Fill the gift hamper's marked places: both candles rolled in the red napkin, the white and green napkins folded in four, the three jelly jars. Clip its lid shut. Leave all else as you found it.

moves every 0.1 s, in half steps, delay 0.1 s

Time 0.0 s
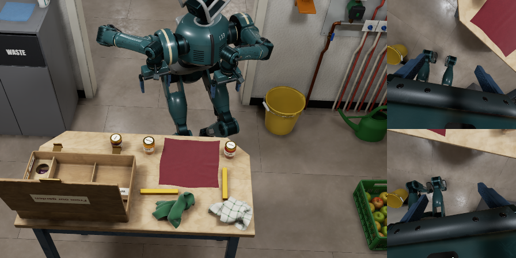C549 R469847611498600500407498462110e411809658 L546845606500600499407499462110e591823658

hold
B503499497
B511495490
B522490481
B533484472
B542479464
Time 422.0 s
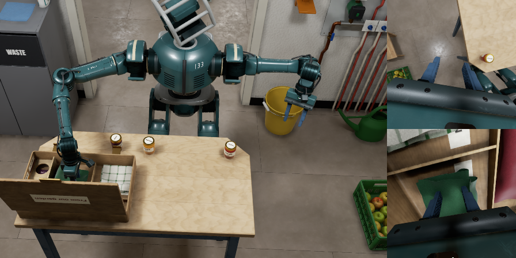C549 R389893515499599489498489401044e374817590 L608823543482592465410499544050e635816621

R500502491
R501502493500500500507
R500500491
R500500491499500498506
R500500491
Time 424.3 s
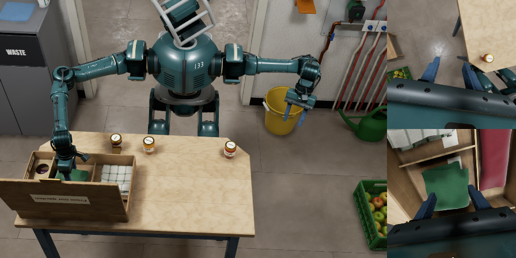C549 R387877513499600493497493400070e375813589 L608823543482592465410499544050e635816621

R499440507504502500500e503480496
R498442508506504499497e504482498
R498444508
R497466506503500501500
R499488503503500501500
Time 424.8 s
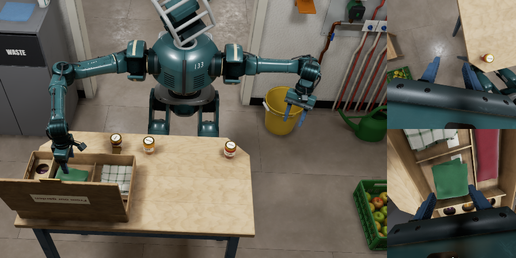C549 R387861515499600497494497400072e375808590 L608823543482592465410499544050e635816621

R500500500
hold
hold
hold
R514498518500514500500
R529496534500528500500
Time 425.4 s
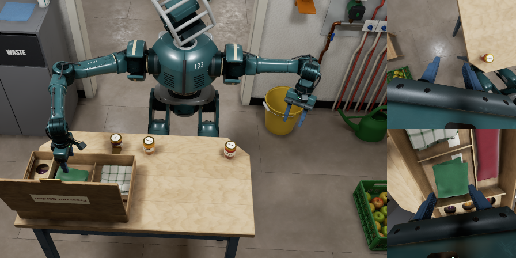C549 R387861516499600498493498400072e376807589 L608823543482592465410499544050e635816621

R537494544500532500500
R538496546500532500500
R536498547500534500500
R535498545502534499505
R534496543502532499500
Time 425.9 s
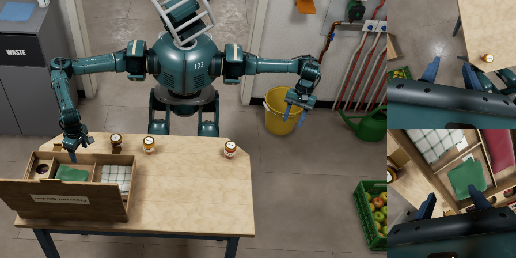C549 R397860527498600498463497407072e371808598 L608823543482592465410499544050e635816621

R534498543502532499500
R534500543500532500497
R538500541500532500500
R537504539501532497500
R534508539501532497500e497496515
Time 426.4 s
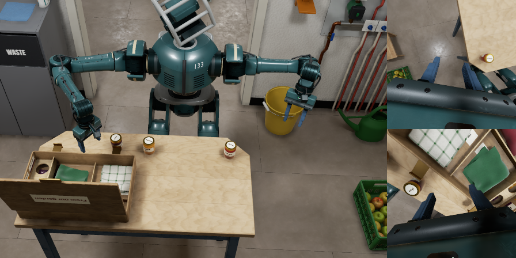C549 R408860540498600499434497425074e369810605 L608823543482592465410499544050e635816621

R532510539502532499500e495498516
R534510539500532500500
R533510541500530500500
R533510541500530500500
R533510541502532499500
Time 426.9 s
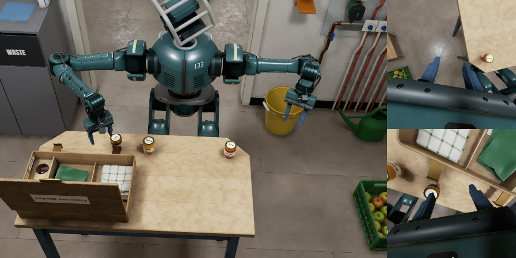C549 R416862549497600499417497445074e368811608 L608823543482592465410499544050e635816621

R535510540502532499500
R533510541500530500500
R531514540500530500500
R523524531501526497500
R516534521501520497500
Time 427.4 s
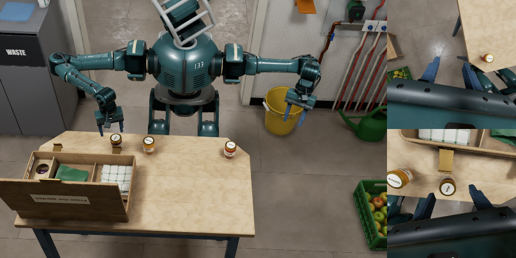C549 R424866560497600500404497471074e367812610 L608823543482592465410499544050e635816621

R512536514500518500500
R511534512500516500500
R506520508500510500500
R502506504500504500500
R500500500
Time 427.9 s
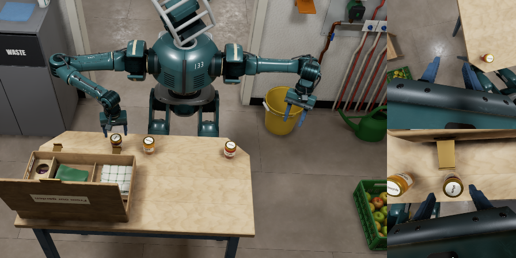C549 R427873563498600500401498484074e367814610 L608823543482592465410499544050e635816621

hold
R500502500
R499510503
R499518503
R497524504
R496526505502500499503
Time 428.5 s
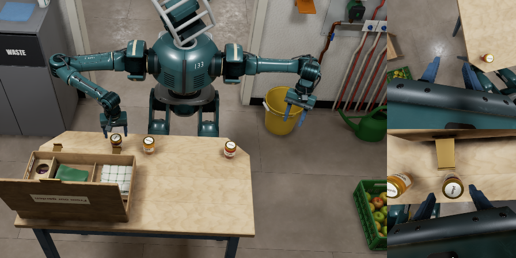C549 R427876563498600500401498485074e367814611 L608823543482592465410499544050e635816621

R496522502
R500518500500500500496
R502516499
R502516499500500500496
R502518499
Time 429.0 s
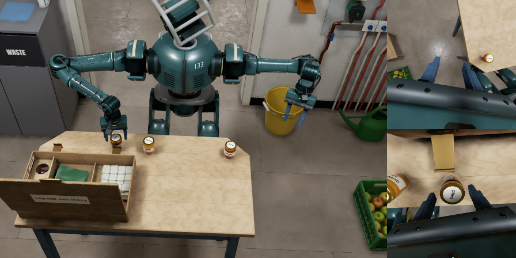C549 R426882564498600501401498484069e367816611 L608823543482592465410499544050e635816621

R502516499
R500508500
hold
R500500500
hold
R500500500500500500492
hold
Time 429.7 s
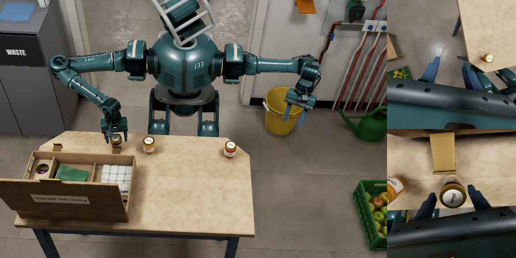C549 R426884564498600501401498485069e367816610 L608823543482592465410499544050e635816621

R500500500500500500492
R500500500500500500492
hold
R500500500500500500492
hold
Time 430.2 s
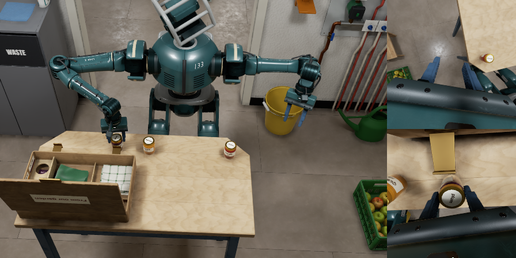C549 R426884564498600501401498485053e367816610 L608823543482592465410499544050e635816621

hold
hold
R500500500500500500492
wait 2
R499482498
R499462498
R498454501498500501500
R496452500
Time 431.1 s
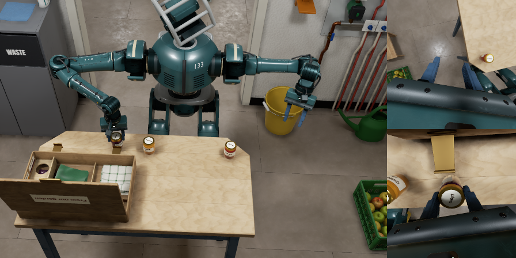C549 R426880564498600501401498485051e367816610 L608823543482592465410499544050e635816621

R486452499500504500500
R478450496500510500500
R472450494500512500500
R469450494500512500500
R471454493500512500500
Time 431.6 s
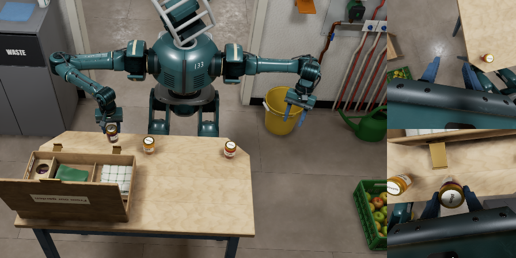C549 R422867563498600500401498490051e366815615 L608823543482592465410499544050e635816621

R471460493500514500500
R458474486500520500500
R445486477500524500500
R437492475500526500500
R437492475500528500500
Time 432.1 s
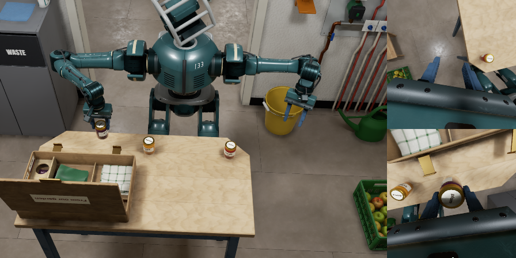C549 R411858559498600501400498507051e366816619 L608823543482592465410499544050e635816621

R437492475501528502500
R436492473499528503500
R438492472498528501500
R439494474500526500500
R439494474501526502500
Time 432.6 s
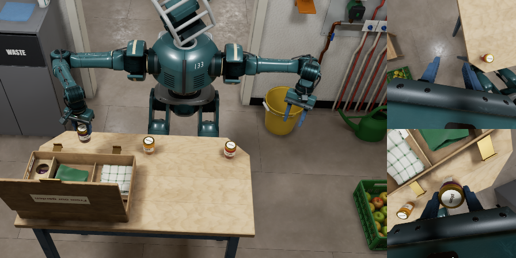C549 R393856552499600501406498533051e365816621 L608823543482592465410499544050e635816621

R438492472499528503500
R445496468498526501500
R450500465500524500500
R450502465500522500500e504484478 Le500502500
R448502466498522501500
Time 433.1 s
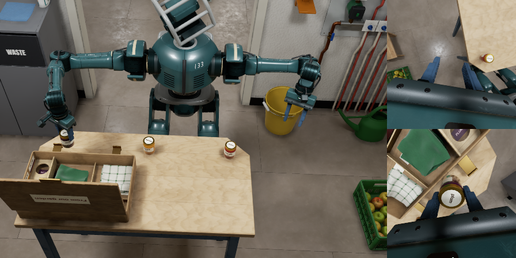C549 R377856544499600502416498555051e366815618 L608823543482592465410499544050e635816621

R448498466498522501500
R451500467500522500500
R450498465500524500500
R450500465499524503500
R450500465499522503500
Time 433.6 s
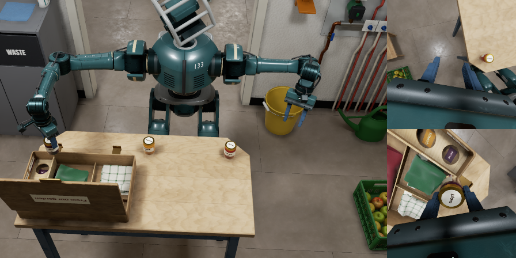C549 R362856535500600502430498572051e367811610 L608823543482592465410499544050e635816621

R453502466500520500500
R465510473500514500500
R480518483498508501500
R485522490498506501500
R485522490
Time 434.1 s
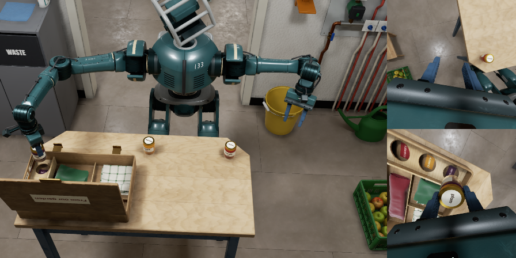C549 R352859527500600502442498582051e370809601 L608823543482592465410499544050e635816621

R490522494500502500500
R497524499
R501524502
R502522499
R502514499
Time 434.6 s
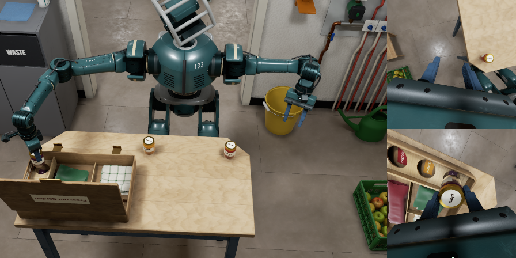C549 R350865526500600502444498583051e370811599 L608823543482592465410499544050e635816621

R500504500
hold
hold
R501504502
R503510505
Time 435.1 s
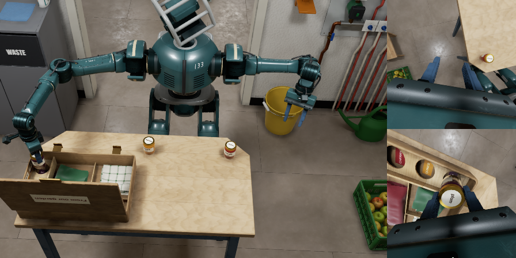C549 R350867526500600502444498583051e370812599 L608823543482592465410499544050e635816621

R504514507
R501514506
R502516504
R503516501
R501516502
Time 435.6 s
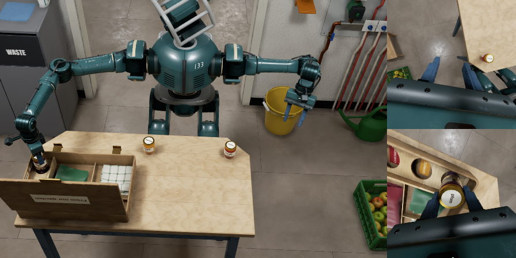C549 R350872527500600502444498583051e370813601 L608823543482592465410499544050e635816621

R500512500
R500506500
hold
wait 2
R499502498501500502500
R498504496
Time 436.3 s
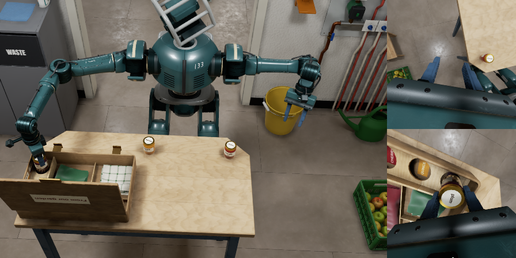C549 R350874527500600502444498583051e370814601 L608823543482592465410499544050e635816621

R498506496
R497506499
R497508499
R500508500
R500510500
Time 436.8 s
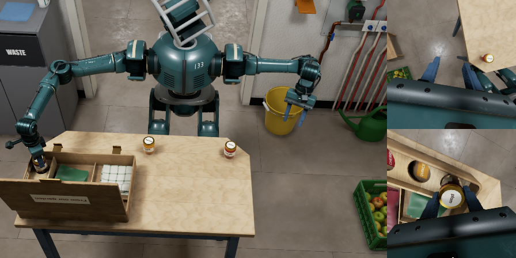C549 R349877527499600502444497583051e370814600 L608823543482592465410499544050e635816621

R500510500e501498497
R500510500e502492499
R500508500e500498496
R500508500
R500508500
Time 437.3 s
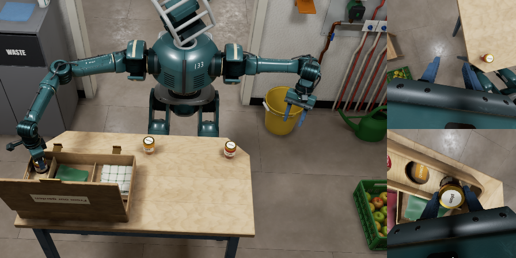C549 R349879527499600502444497583051e370814599 L608823543482592465410499544050e635816621

R502508499
R502508499
R502508499
R502508499
R500508500
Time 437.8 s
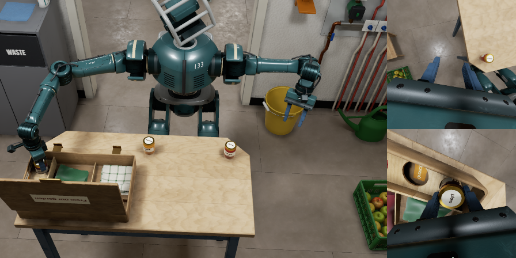C549 R350882526499600502444497583051e370815599 L608823543482592465410499544050e635816621

R500498500
hold
hold
hold
hold
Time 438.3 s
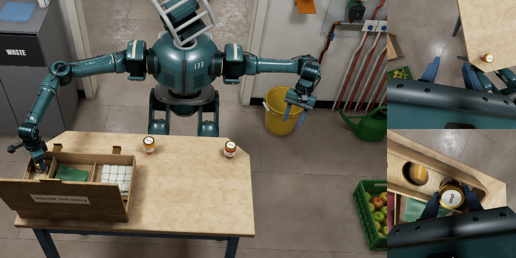C549 R350882526499600502444497583051e370815599 L608823543482592465410499544050e635816621

R500500500
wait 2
R500500500500500500515
R501500502501502497508
hold
R500502500500500500500
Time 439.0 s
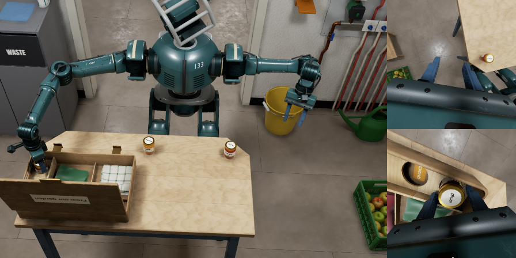C549 R350882527500600503445498583059e370815599 L608823543482592465410499544050e635816621

hold
R500490500
R498476501
R500466500
R501462502
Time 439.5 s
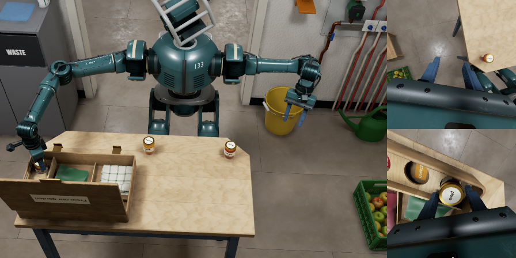C549 R350879527500600503445498583059e370814599 L608823543482592465410499544050e635816621

R501460502
R503462501
R503474501
hold
R500498500
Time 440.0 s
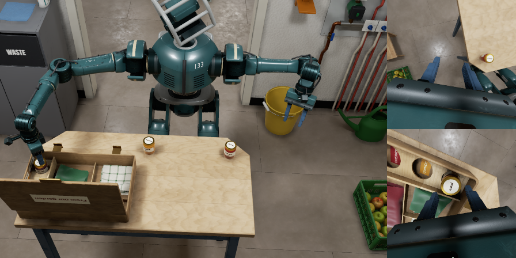C549 R350870527500600503445498583059e370812600 L608823543482592465410499544050e635816621

hold
R500500500500500500505
R517492507498498501500
R544480515497498504508
R565470520496498505500
R572468521497498506500
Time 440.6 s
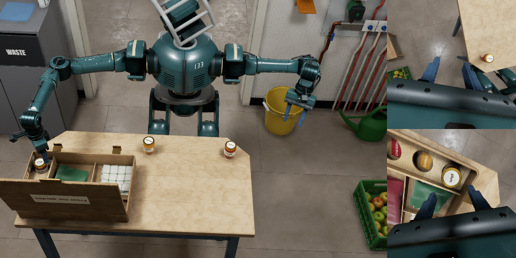C549 R356867529498600501444498583068e369812604 L608823543482592465410499544050e635816621

R573474518496498505500
R575488517497496504500
R575498517497496504500
R574502520497496504505
R575502521
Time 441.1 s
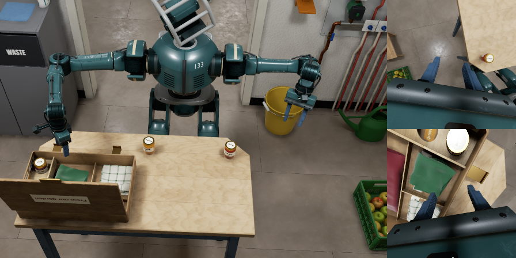C549 R377863534493600497441498581068e367813611 L608823543482592466410499544050e635816621

R577502520498496501500e502494499
R578500520497496504500e502492495
R578498520497496504500e503490489
R579498521497496504500
R581494520497496504500
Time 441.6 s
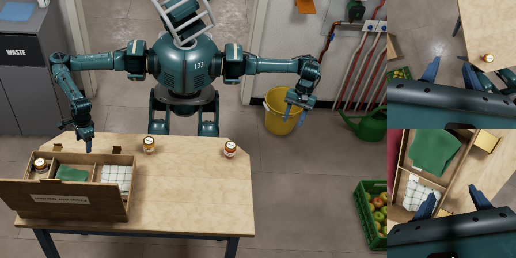C549 R398863539489599494439498579073e367812611 L608823543482592466410499544050e635816621

R579494521497496504500
R576496519
R576500519496498502500
R577502518497496504500
R577500518497496504500e523472449
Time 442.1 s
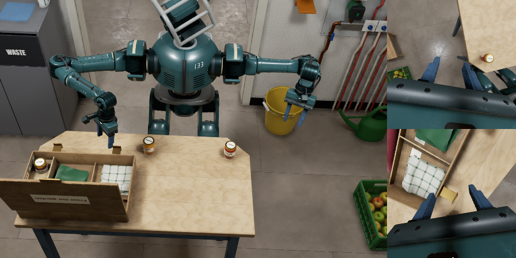C549 R421862545485598490436498577073e371808599 L608823543482592465410499544050e635816621

R580498519497496504500
R581502525496496502500
R580510532496496502500
R581514536496496502500
R581514538497494504500
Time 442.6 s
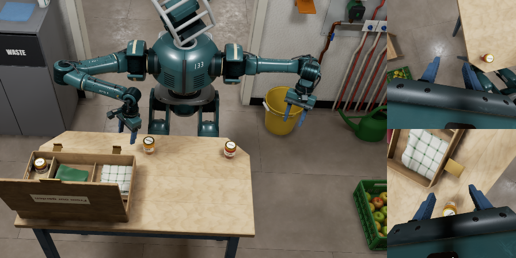C549 R441863552482598487434498575073e378802586 L608823543482592465410499544050e635816621

R581514536499494503500e568478428
R581514534498496501500e581474430
R566518526498496501500e571486442
R539524513
R521530505
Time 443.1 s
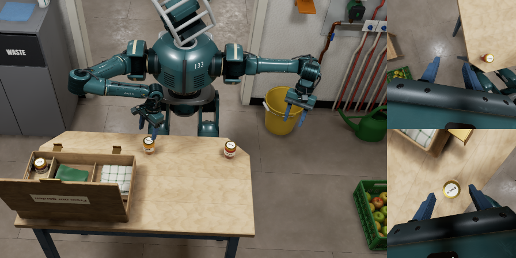C549 R461867560480597484431498572073e398797567 L608823543482592465410499544050e635816621

R514532506
R512522505
hold
hold
R497502499
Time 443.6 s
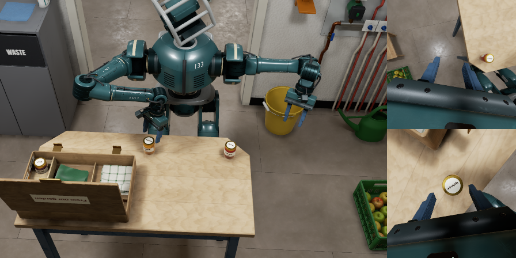C549 R464873561481597484431498572073e403800563 L608823543482592465410499544050e635816621

R495512498
R488522499500502500500
R485526497
R486526496
R494524497
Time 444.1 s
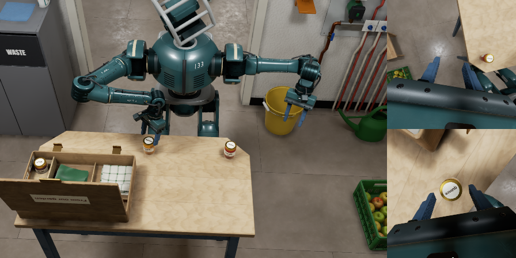C549 R461877561481597485431498573073e401803563 L608823543482592465410499544050e635816621

R499520498498500501503
R502516499
R500516500500500500494
R500516500
R498516501
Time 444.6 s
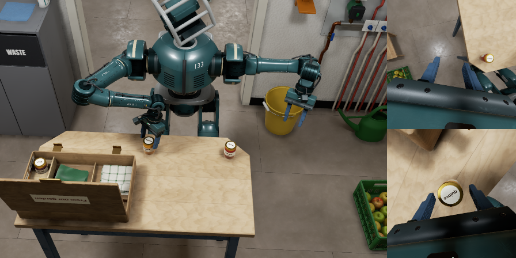C549 R461883560481597484431498573071e401806562 L608823543482592465410499544050e635816621

hold
hold
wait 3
R500500500500500500492
hold
R500500500500500500492
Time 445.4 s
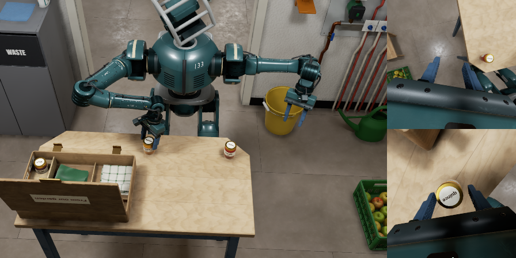C549 R461884560481597484431498573070e401807562 L608823543482592465410499544050e635816621

R500500500500500500492
hold
R500500500500500500492
hold
hold
